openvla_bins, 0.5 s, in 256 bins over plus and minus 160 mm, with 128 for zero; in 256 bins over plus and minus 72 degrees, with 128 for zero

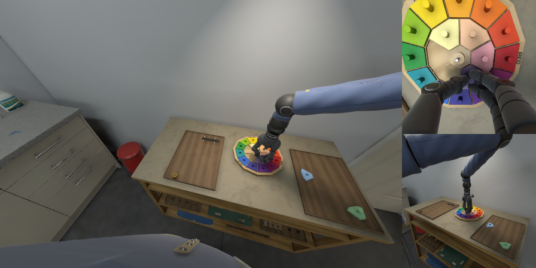R 353 135 791, 0 72 70, 83 38 -40, 0, tips 0 -11 176, 15 9 178, -15 9 178. Base. Camera 711, 0 -71 -70

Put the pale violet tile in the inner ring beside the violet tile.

128 131 131 128 128 128 0 128 128 128 128 128 128 128 128 128 128 128 128
